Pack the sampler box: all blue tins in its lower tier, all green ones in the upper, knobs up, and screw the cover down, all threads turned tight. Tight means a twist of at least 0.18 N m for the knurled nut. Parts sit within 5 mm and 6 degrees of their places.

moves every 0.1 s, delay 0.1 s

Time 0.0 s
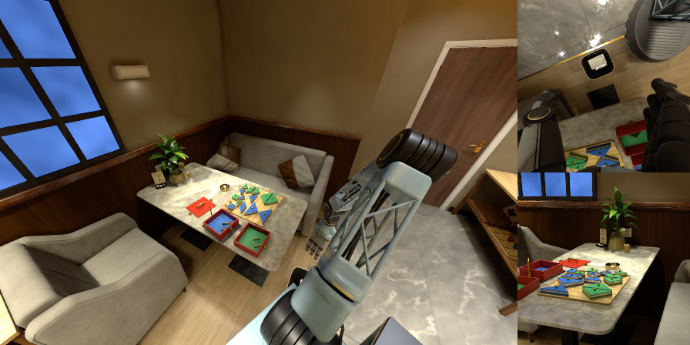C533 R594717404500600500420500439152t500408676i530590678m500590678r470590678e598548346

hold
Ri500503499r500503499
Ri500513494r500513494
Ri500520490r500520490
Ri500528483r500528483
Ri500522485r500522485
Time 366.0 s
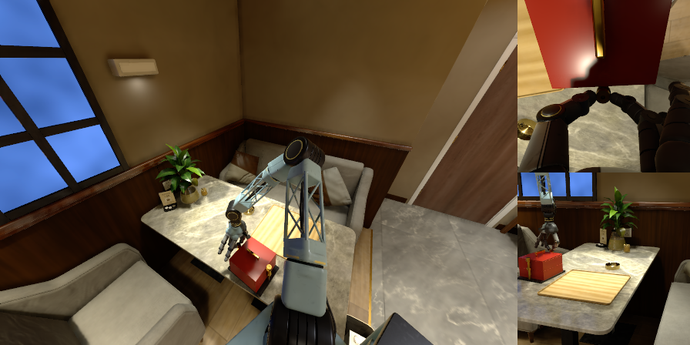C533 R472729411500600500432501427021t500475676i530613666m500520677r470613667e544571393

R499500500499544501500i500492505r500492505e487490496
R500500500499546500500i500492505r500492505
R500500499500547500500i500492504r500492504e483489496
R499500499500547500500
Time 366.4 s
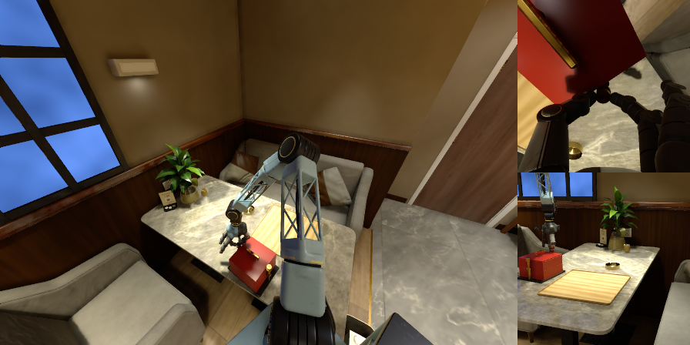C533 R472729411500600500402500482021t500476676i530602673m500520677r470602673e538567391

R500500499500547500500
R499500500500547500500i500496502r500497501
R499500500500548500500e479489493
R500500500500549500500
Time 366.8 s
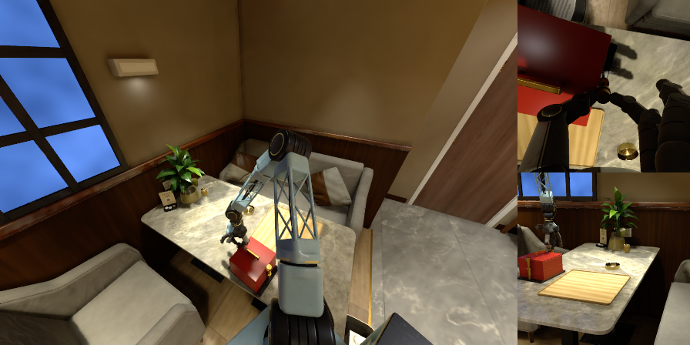C533 R472729411500600500412500548020t500476676i530596676m500520677r470596676e530562389

R501499500500550500500
R500499500500552500500
R500500500500554500500e474490492
R501500500500555500500
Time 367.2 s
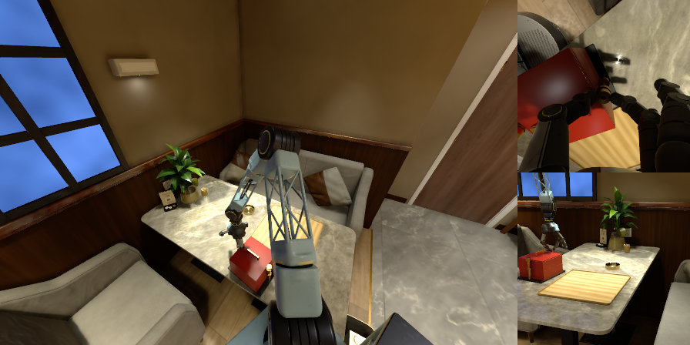C533 R472728411500600500467500594020t500477676i530594677m500521677r470595676e520557385

R501500500500555500500
R500500500500555500500
R501500500500555500500
R501500499500555500500e476495490
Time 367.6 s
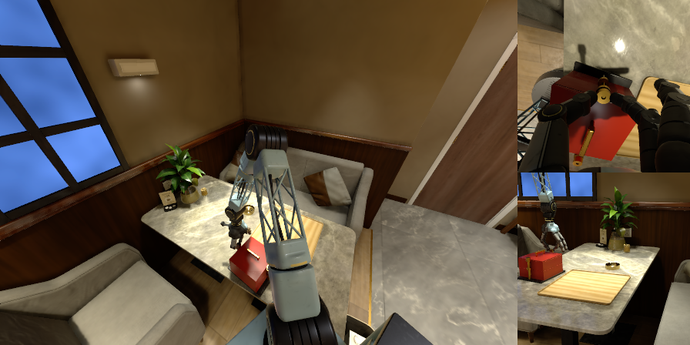C533 R472729412500600500536500593020t500477676i530594677m500521677r470595676e509554381

R501500499500555500500
R501499499500555499500
R500499500500555499500t500508497
R499500501500539500500t500504499m500495499
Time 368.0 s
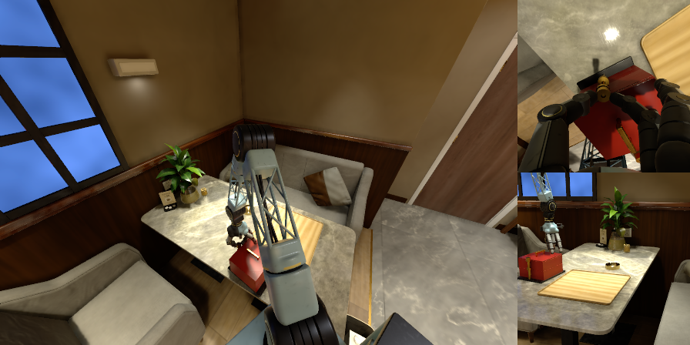C533 R473728411500600499595500530020t500477676i530594677m500520677r470595676e498551377

R500501502500518500500t500501500m500501500
Rt500499500m500501500
R500501500t500499500m500502500
Rt500499500
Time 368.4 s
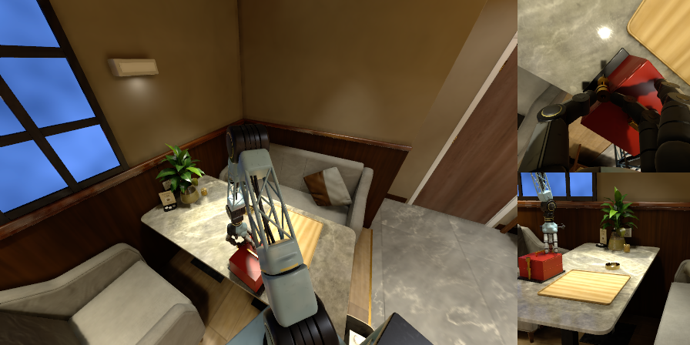C533 R473728412499600500600501504022t500476676i530594677m500521677r470595676e494551375

Rt500497500m500502500
Rt500495500m500504500
Rt500495500m500503500
Ri500507497r500507497
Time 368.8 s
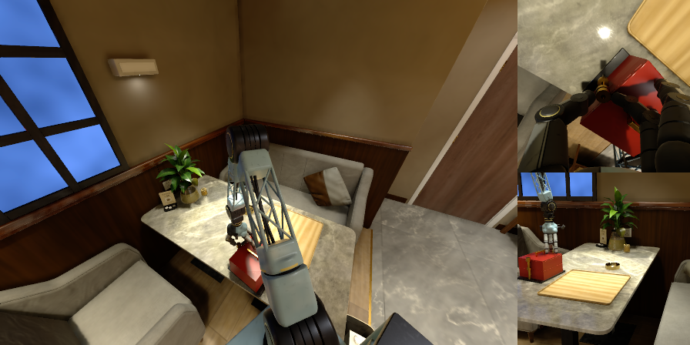C533 R473728411500600499600500505029t500473676i530594677m500524677r470595676e494551375

Ri500517491m500501501r500518490
Ri500523486m500502501r500520488
Ri500519487r500516489
Ri500512491r500513490
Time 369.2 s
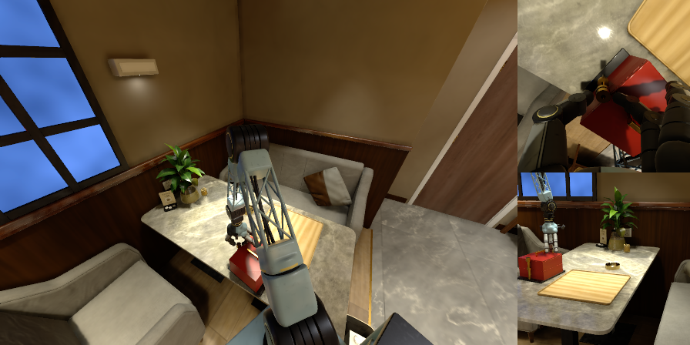C533 R473728411500600499600500505033t500470676i530613666m500526678r470612666e494551375

Ri500508493r500509493
Rr500507495
R500500500500498500500i500503497e504500502
R500501500500495500500i500502498
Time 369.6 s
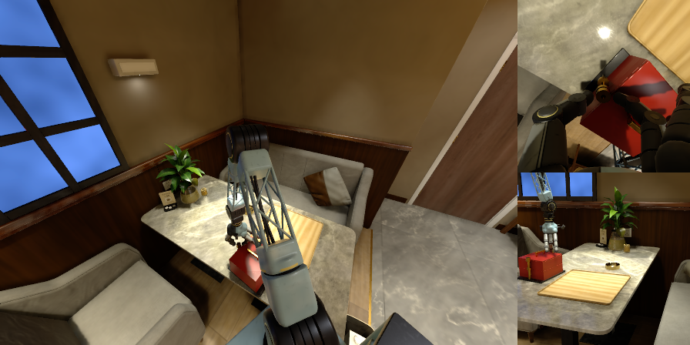C533 R473728411500600500600500505034t500470676i530623658m500527678r470624658e494551375

R500501500500483500500
R500501500500468500500
R500500500500456500500
R501500500500449500500e524503509
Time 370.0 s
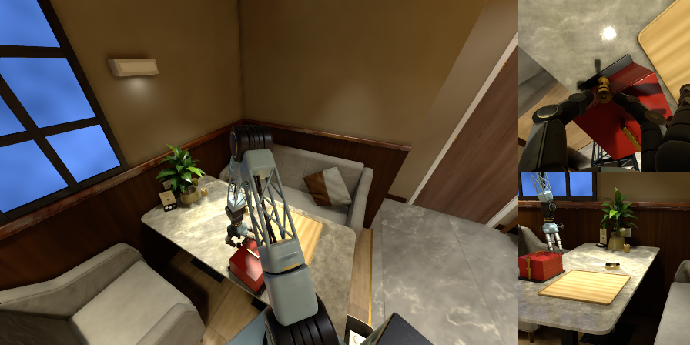C533 R473729411500600499593500537034t500470676i530624657m500527678r470625657e497552377

R500499500500445501500
R499499501500445501500
R499500500500446500500
R499501500500446500500e527508510
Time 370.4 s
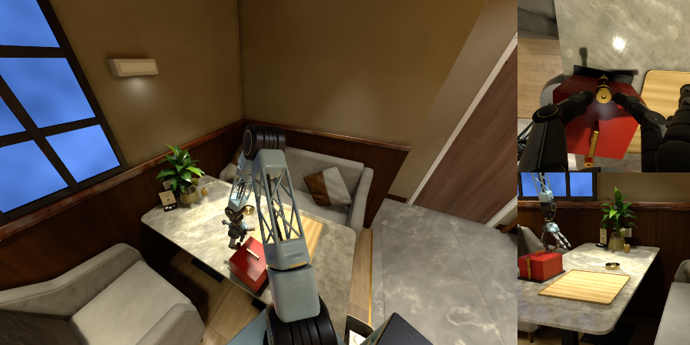C533 R472728412500600500540500592034t500470676i530624657m500527678r470625657e506553380

R500500499500445500500
R501500500500445501500
R500500499500447501500e531511511
R499500499500449500500
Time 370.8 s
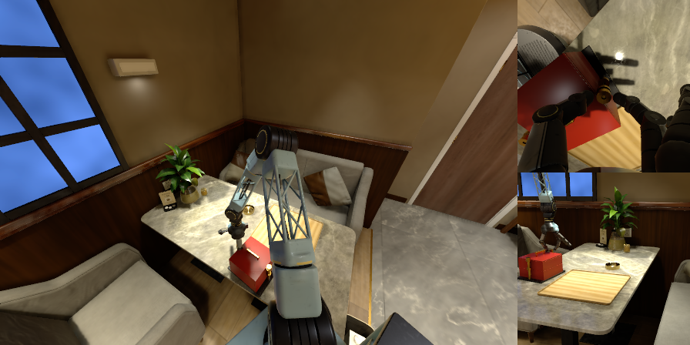C533 R472728411500600500462500592034t500470676i530624657m500527678r470625657e517556384

R500500500500451500500
R500500500500452500500e527514509
R500500500500453500500
R501500500500453500500
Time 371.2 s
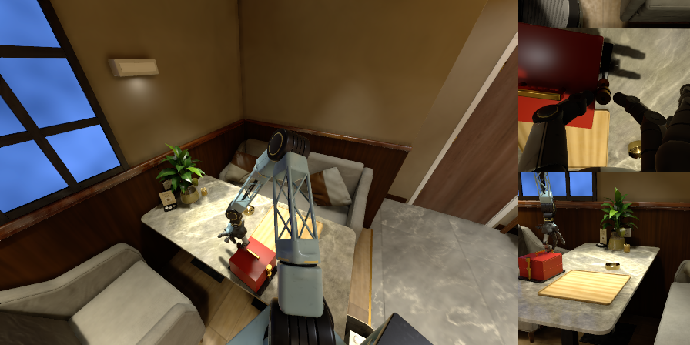C533 R472729411500600500410500545034t500470676i530624657m500527678r470625657e529561388

R500500499500454500500e522514506
R499500499500455500500
R500500500500455500500
R500500501500455500500t500503500m500497500e518513505
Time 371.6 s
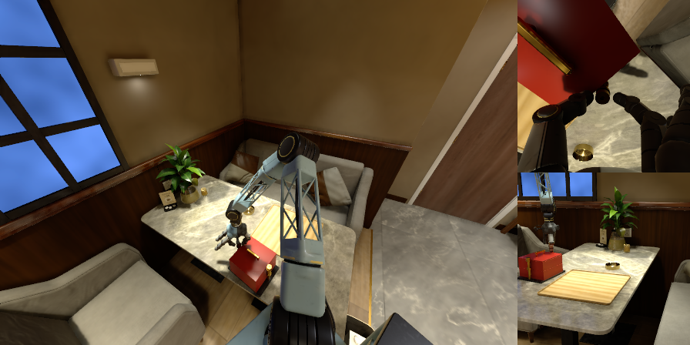C533 R472729410500600500402500479034t500470676i530624657m500527678r470625657e538566391

R499500500500455500500t500505500m500495500
R501501499500458500500t500505500e523518506
R501500500500475500500t500505500m500495500
R500501500500496500500t500502499m500498499
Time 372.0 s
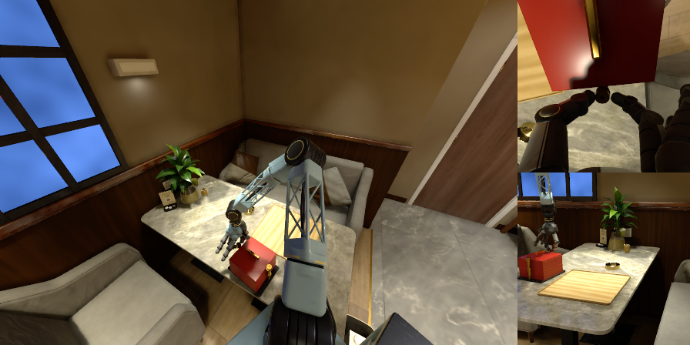C533 R472729410500600500432500427026t500473676i530624657m500523678r470625657e546572393

R499500500500518500500t500504498i500497503m500494498r500498502
R499500500500534500500t500507497i500493506m500489496r500494505e491492498
R500499500500543500500t500509497i500493506m500488496r500492507
R500500500500545500500t500510497i500492506m500488496r500492506e486490497
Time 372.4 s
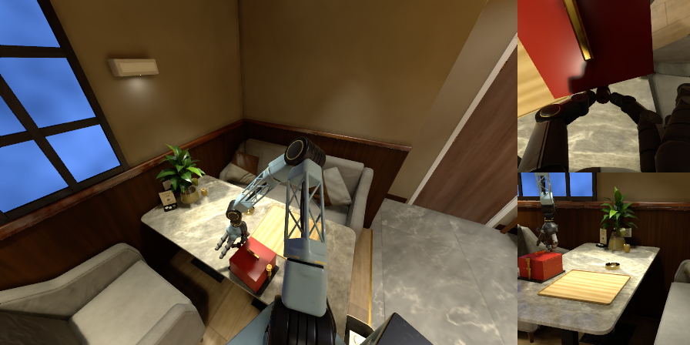C533 R472729411500600500413500450021t500475675i530620661m500520677r470621660e545572393

R500500501500545500500i500492506r500492506
R500500502500545500500i500492506r500492506
R500501501500546500500t500508498i500492505r500492505e483489495
R500501500500546500500i500492505r500492505
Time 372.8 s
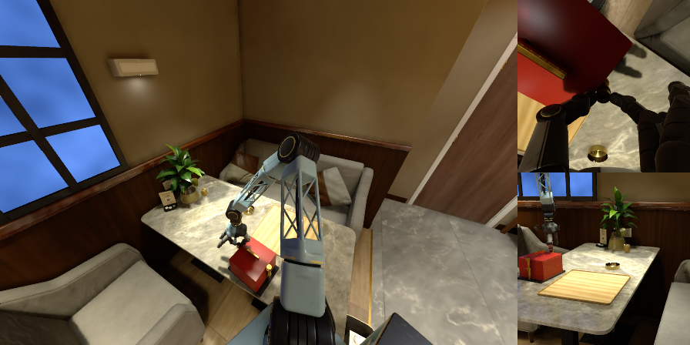C533 R472729411500600500400500505020t500477675i530612667m500520677r470613667e538567391

R500501500499546500500i500492505
R500501500499547500500i500492505r500493504e479489495
R500501500500547500500i500492504
R500502499500548500500e476489493
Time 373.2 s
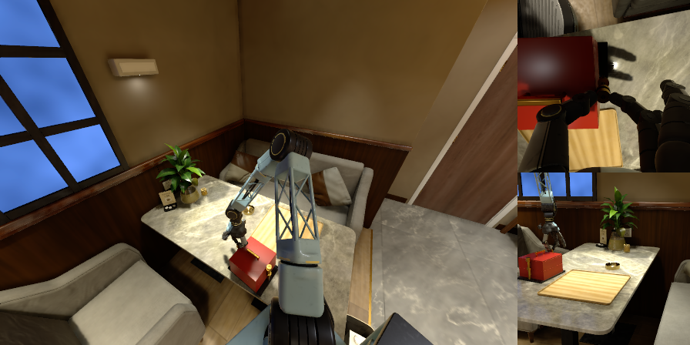C533 R472728411500600500431500572020t500476675i530601674m500519677r470603673e530562389

R500502499500551500500r500497501
R501502500500553500500i500497501m500488496r500497501e474491493
R501502500500554500500
R502502499500555500500r500496501
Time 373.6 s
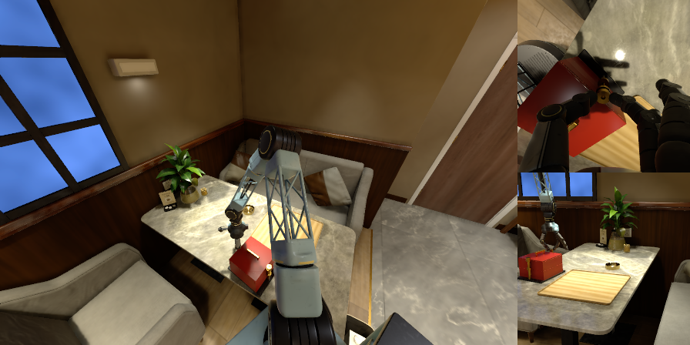C533 R471728412500600500497500600019t500477675i530596676m500519677r470598675e520557385

R503502498499555499500t500503499i500502499m500494498r500499500
R501502499500555500500t500502500i500507497m500495499r500505497e473494491
R500503499500556500500i500510495r500510495
R502503498499556500500i500510495r500510495
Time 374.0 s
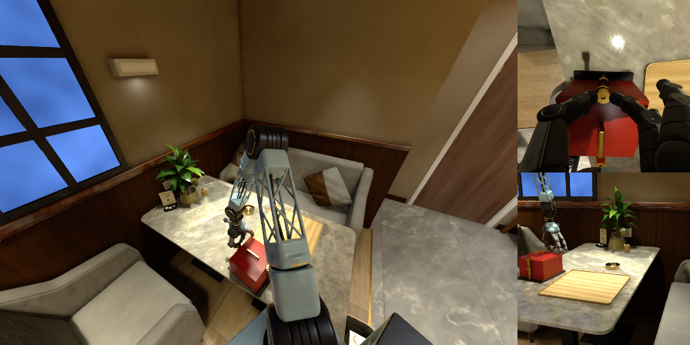C533 R472728412499600500569500572019t500477675i530599674m500520677r470599674e509553381

R501502498499555499500t500502499i500508496r500508496
R500502499500548499500t500502499i500503498m500496499r500502499
R500502500501529499500t500501500i500496502m500499500r500497502
R500502499500510500500i500494503m500500499r500495503
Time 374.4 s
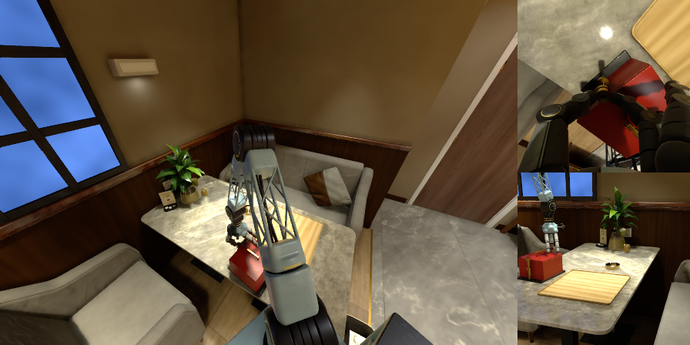C533 R473728412500600500600500508021t500476675i530607670m500521678r470607670e499552377

R500501499t500499500m500501500r500496502
hold
Rt500499500m500501500
Rt500496500m500504500
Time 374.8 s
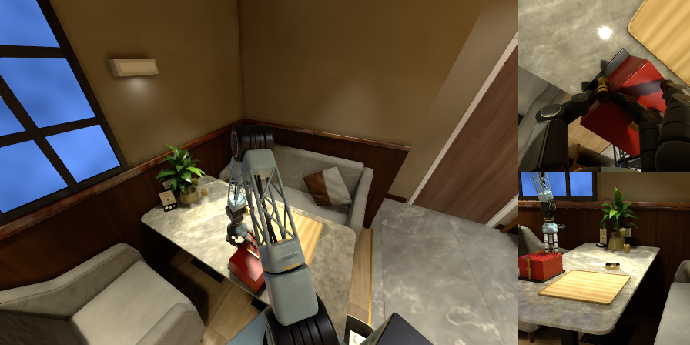C533 R473729411499600500600501505024t500475676i530603672m500522678r470602672e497552377

Rt500495500m500504500
Rt500497500i500501499r500501499
Ri500511493m500502500r500512493
Rt500499500i500515490r500517489
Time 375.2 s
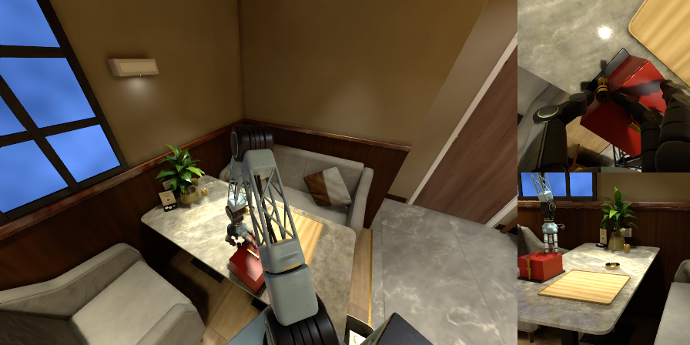C533 R473729411499600500600501505032t500471676i530603672m500526678r470603672e497552377

Ri500517488m500501500r500517489
Rr500511492
Ri500508494r500506495
Rr500503497
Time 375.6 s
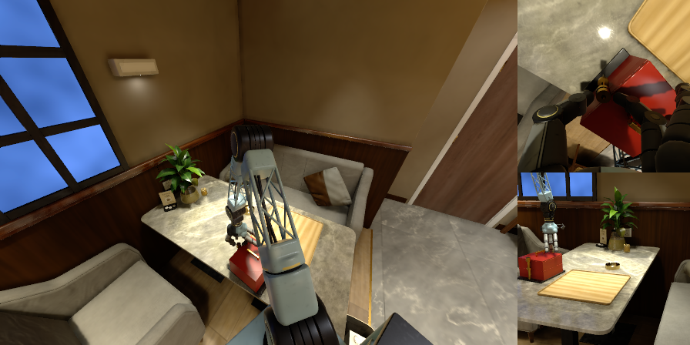C533 R473729411499600500600501505033t500470676i530621660m500527678r470622659e497552377

R500500500500496500500i500503498r500502498
R500501500500484500500r500504496e509502504
R500501500500472500500
R501501501500465500500r500505496
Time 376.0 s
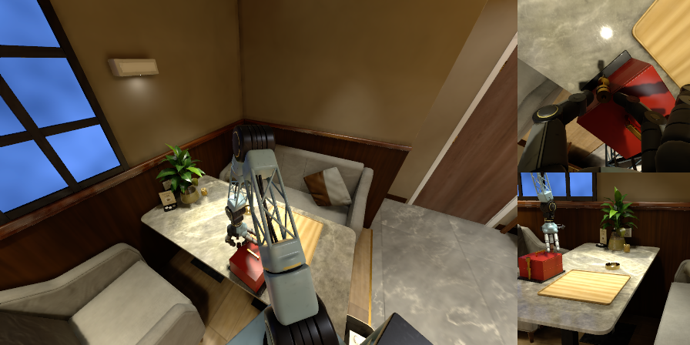C533 R473729411500600499598500520033t500470676i530625657m500527678r470621660e499552377

R500500500500463500500r500503497
R500500500500464500500r500503497e518503507
R500500500500469500500t500502500m500499500r500501499
R500500500500483501500t500505500m500496500
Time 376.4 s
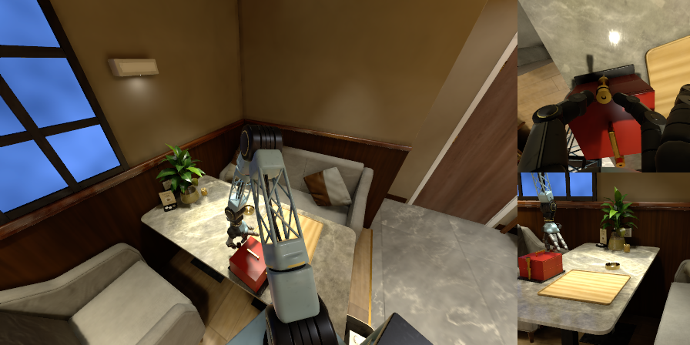C533 R472729412500600500575500566033t500470676i530625657m500527678r470624657e505553380

hold
R500500499500500500500t500505500m500496500
Rt500505500m500496500
Rt500505500m500496500
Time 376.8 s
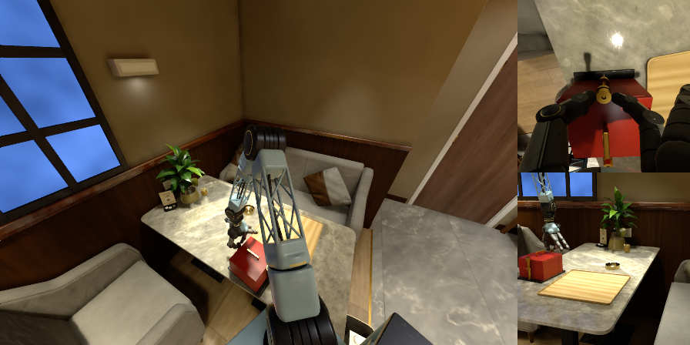C533 R472729411500600500568500573025t500475676i530625657m500523678r470625657e507554381

R500500500500507500500t500502499m500498499
R501500500500526500500t500509497i500497502m500486495r500495504
R501500500500543500500t500517493i500494505m500474489r500493506e482497493
R500500500500552500500t500522491i500491508m500469486r500493506
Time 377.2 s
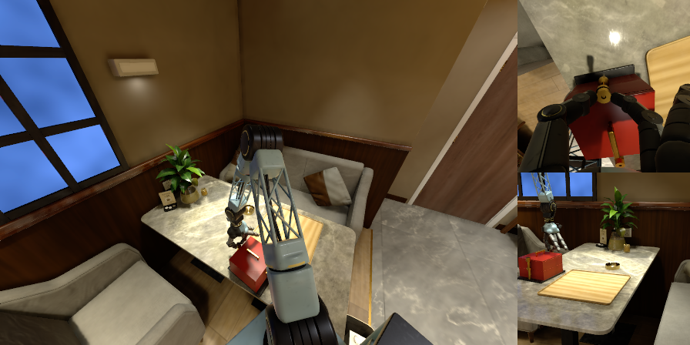C533 R473729411500600500583501555021t500476676i530622660m500521677r470623659e505553380

R500499500500547500500t500514495i500497502m500480492r500497503
R499499503501528500500t500503499i500505496m500497499r500503498
Rt500499500i500507494m500502500r500504496
R501500502500502500500t500498500i500505496m500501500
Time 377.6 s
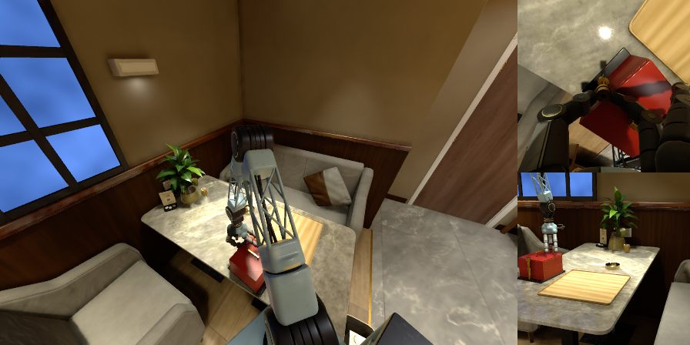C532 R473729411499600500600501505021t500477676i530618662m500521677r470621661e498552377

Ri500502498m500501500
Rt500499500m500502500r500502498
Rt500497500m500504500r500502499
Rt500496500
